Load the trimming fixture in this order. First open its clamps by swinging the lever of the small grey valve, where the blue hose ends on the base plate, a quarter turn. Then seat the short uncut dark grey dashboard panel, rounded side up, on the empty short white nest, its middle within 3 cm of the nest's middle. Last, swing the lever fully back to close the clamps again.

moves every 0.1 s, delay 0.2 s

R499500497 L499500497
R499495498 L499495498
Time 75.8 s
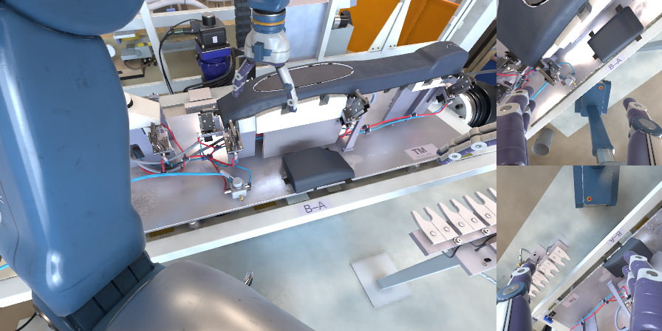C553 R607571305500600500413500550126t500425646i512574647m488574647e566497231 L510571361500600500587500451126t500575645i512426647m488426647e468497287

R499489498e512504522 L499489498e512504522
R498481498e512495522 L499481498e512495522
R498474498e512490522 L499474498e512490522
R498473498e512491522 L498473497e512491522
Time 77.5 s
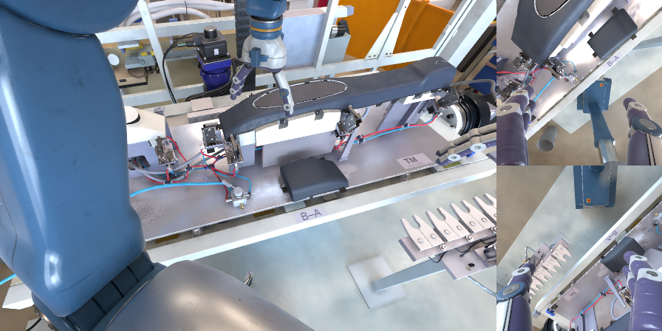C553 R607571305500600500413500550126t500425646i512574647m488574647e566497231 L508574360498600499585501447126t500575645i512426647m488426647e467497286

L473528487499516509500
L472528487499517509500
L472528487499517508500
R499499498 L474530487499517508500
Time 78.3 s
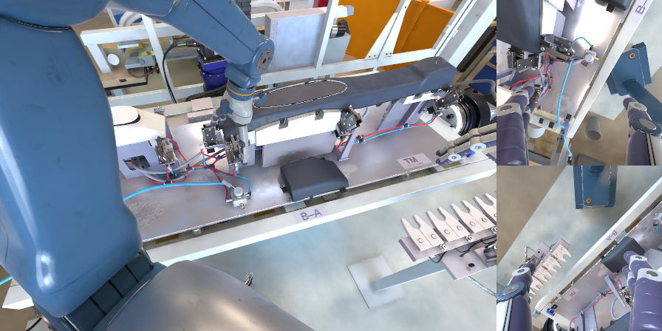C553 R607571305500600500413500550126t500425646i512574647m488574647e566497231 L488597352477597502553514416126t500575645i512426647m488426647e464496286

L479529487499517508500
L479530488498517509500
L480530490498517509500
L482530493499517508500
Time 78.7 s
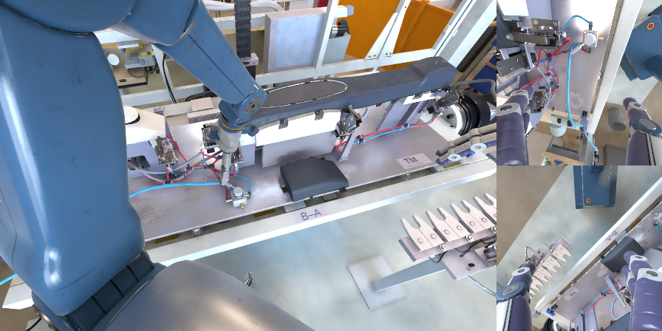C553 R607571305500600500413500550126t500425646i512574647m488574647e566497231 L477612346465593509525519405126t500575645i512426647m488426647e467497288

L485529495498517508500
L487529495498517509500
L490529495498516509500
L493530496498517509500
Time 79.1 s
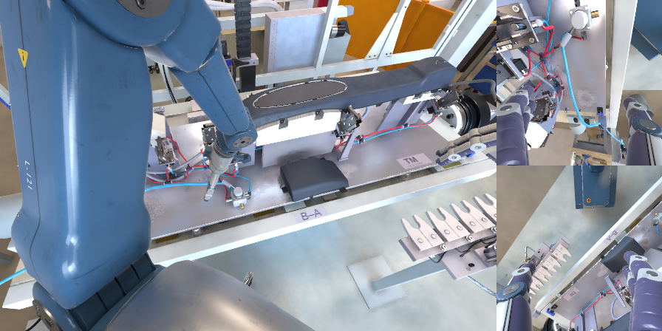C553 R607571305500600500413500550126t500425646i512574647m488574647e566497231 L471624344458590515502518402126t500575645i512426647m488426647e473502294

L495531497497517508500
L496533500497517508500
L497533502498516508500
L499531504498515507500
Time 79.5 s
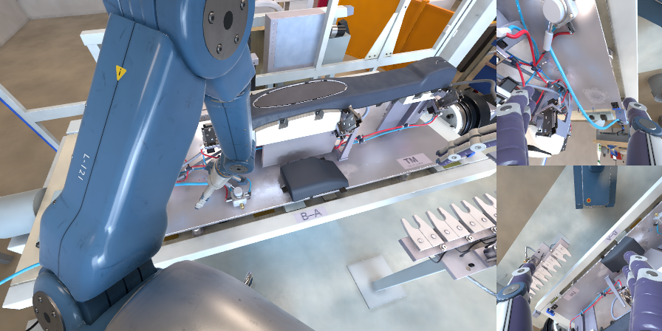C553 R607571305500600500413500550126t500425646i512574647m488574647e566497231 L467638343450584523473511404126t500575645i512426647m488426647e486511300

L503529506498513506500
L506527510499509504500
L508528512500507503500
L508526512
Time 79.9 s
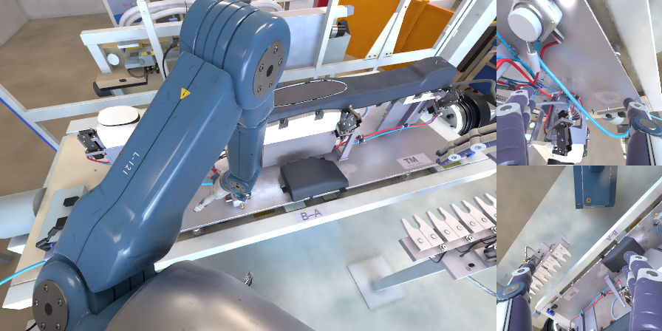C553 R607571305500600500413500550126t500425646i512574647m488574647e566497230 L467650345448580530454504411126t500575645i512426647m488426647e496524307

L506523509
L502519504
L497513497500500499500
L491506491498499500500
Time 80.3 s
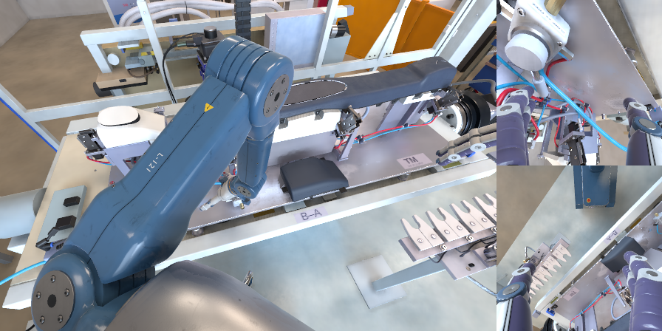C553 R607571305500600500413500550126t500425646i512574647m488574647e566497230 L471662351447578534448501415126t500575645i512426647m488426647e499536313

L486499487496498501500
L484492485493497502500
L484489482491495502500i500505502m500502501
L488489477489494502500
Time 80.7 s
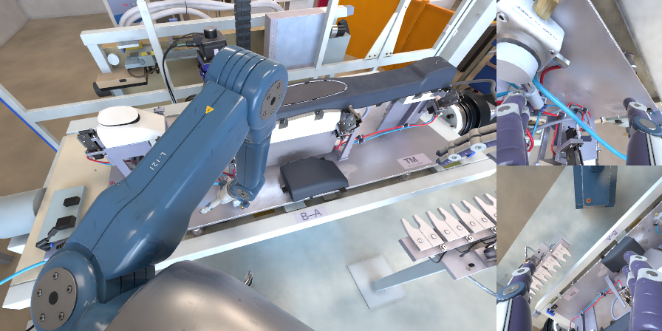C553 R607571305500600500413500550126t500425646i512574647m488574647e566497230 L470666350446578532448499414126t500575645i512423645m488424646e497538316

L492491472489494503500i500507503
L499493473490494504500i500507503
L504495476491494503500i500508503
L508496480492495502500i500508503
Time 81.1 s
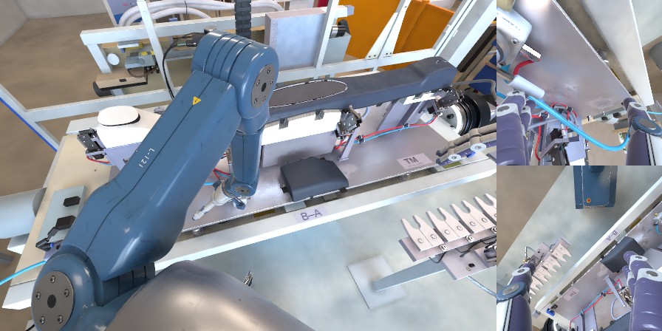C553 R607571305500600499413500550126t500425646i512574647m488574647e566497230 L465662341442580517455486412126t500575645i512422645m488426647e494533315

L508496485493496502500i500507503
L506497488495497502500
L505499490496498501500
hold
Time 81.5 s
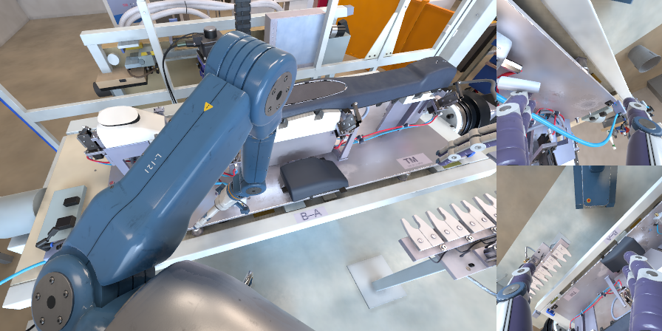C553 R607571305500600499413500550126t500425646i512574647m488574647e565497230 L468659332438578501463472411126t500575645i512427647m488426647e499533311

Li500502501
Li500501500
Li500499500
L499498498500500500500
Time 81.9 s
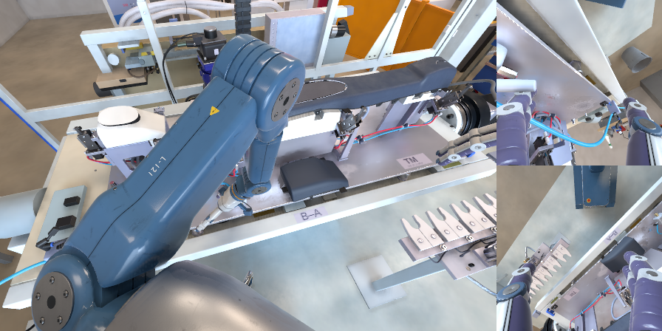C553 R607571305500600500413500550126t500425646i512574647m488574647e566497231 L469659330437578497465469412126t500575645i512430648m488426647e501534309

L497491500i500498499
L495483502
L497477501i500498499
L502476499500499499500
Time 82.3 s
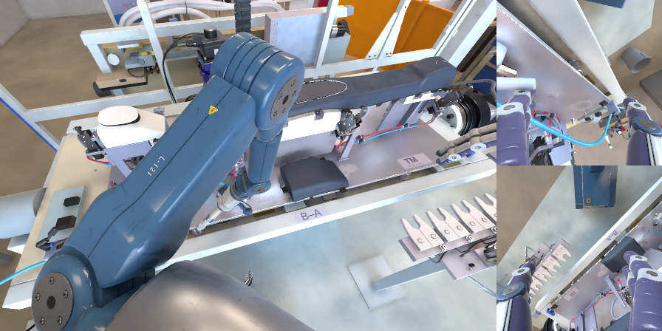C553 R607571305500600500413500550126t500425646i512574647m488574647e566497230 L469658330437578497466469411126t500575646i512428648m488426647e500532309

L512479501501497497500
L522485505501495495500
L533491510502493493500
L541497513502491490500
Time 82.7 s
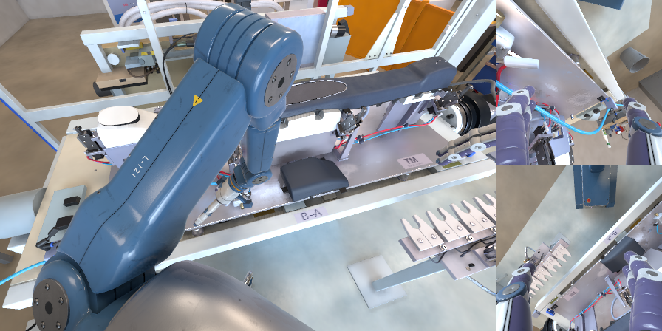C553 R607571305500600499413500550126t500425646i512574647m488574647e566497231 L470649331439579496467470411126t500575646i512427647m488426647e498524304

L545503516503489488500
L547505518503488487500
L549505518504488487500
L550505519505488487500
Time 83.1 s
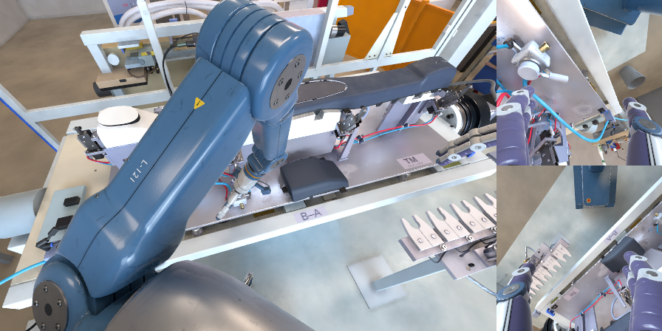C553 R607571305500600500413500550126t500425646i512574647m488574647e566497231 L486647337450586492475477406126t500575646i512427647m488426647e500523302

L548506519506489488500
L548508520506489488500
L550508522506489487500
L549507523506489487500
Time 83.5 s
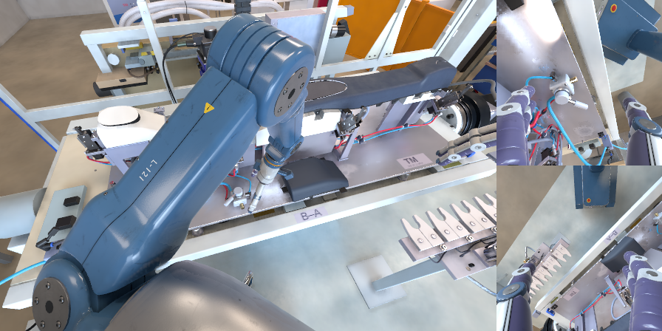C553 R607571305500600500413500550126t500425646i512574647m488574647e566497230 L507650345467594491488487402126t500575646i512427647m488426647e502528304

L549507523507489487500
L548507521507489487500
L547507521506489487500
L545507521506490487500
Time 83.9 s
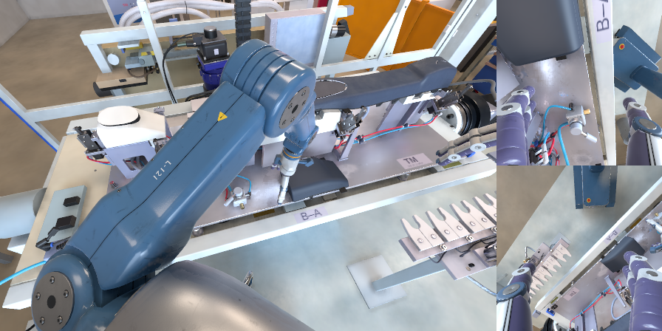C553 R607571305500600500413500550126t500425646i512574647m488574647e566497230 L529653356485599496503496400126t500575646i512427647m488426647e505535307

L539507518506491489500
L535506514505492490500
L528506509504494492500
L519505504503495494500
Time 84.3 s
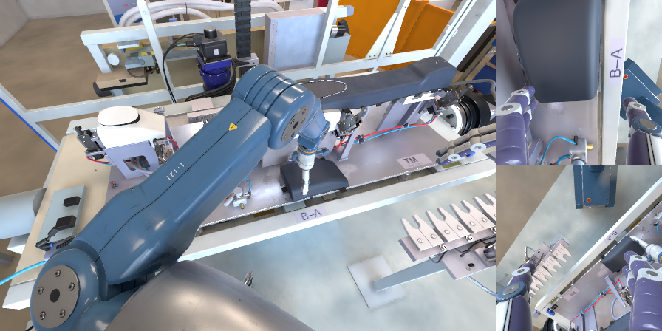C553 R607571305500600500413500550126t500425646i512574647m488574647e566497230 L549657365501600503517503401126t500575646i512427647m488426647e507545310

L509503500502497496500
L502500497
hold
hold
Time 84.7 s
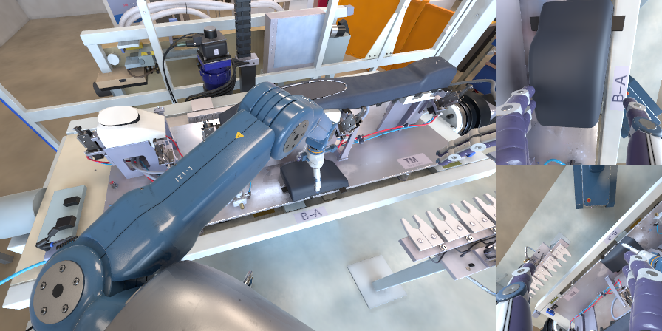C553 R607571305500600500413500550126t500425646i512574647m488574647e566497230 L558659369508599508525505403126t500575646i512427647m488426647e508551311

hold
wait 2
L497499494
L497499494
hold
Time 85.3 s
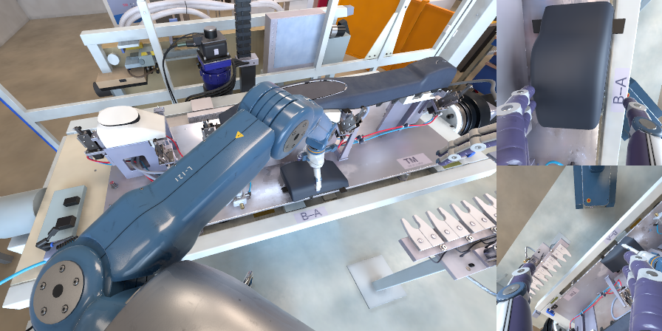C553 R607571305500600500413500550126t500425646i512574647m488574647e566497230 L558659370509599508525506403126t500575646i512427647m488426647e508550311

hold
Lt500502499i500498499m500498499
Lt500509495i500490495m500491495
Lt500518488i500480489m500481489
Lt500524482i500475484m500475484
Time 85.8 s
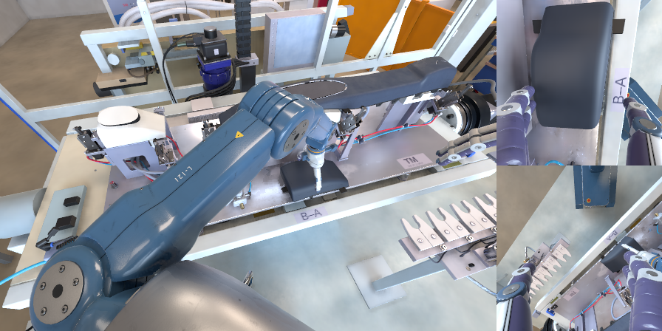C553 R607571305500600500413500550126t500425646i512574647m488574647e566497230 L558658370509599508525506403126t500576645i512426647m488425646e508550311

Lt500521483i500479485m500479485
Lt500512489m500487490
Li500494495
Lt500501499
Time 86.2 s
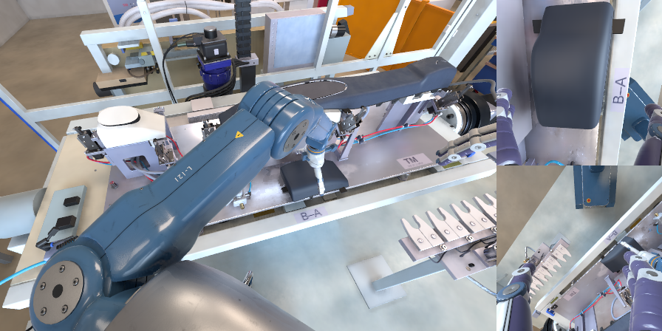C553 R607571305500600500413500550126t500425646i512574647m488574647e566497230 L558659370509599508525506403126t500600628i512401632m488401631e508550311

hold
L499504495502500501500t500496505i500506504m500506504
L503511497506500502500t500495505i500506504
L506519499510501503500
L508525501513501504500t500495503i500501501m500501501
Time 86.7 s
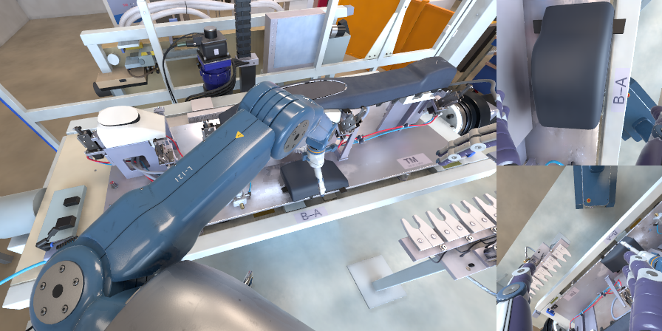C553 R607571305500600500413500550126t500425646i512574647m488574647e566497230 L558659370509599509525506403126t500602626i512398628m488399629e509551311

L508526502514500504500t500498501i500502501m500501500
L506524501513500503500m500501500
L504520500511500503500
L501515499508500502500
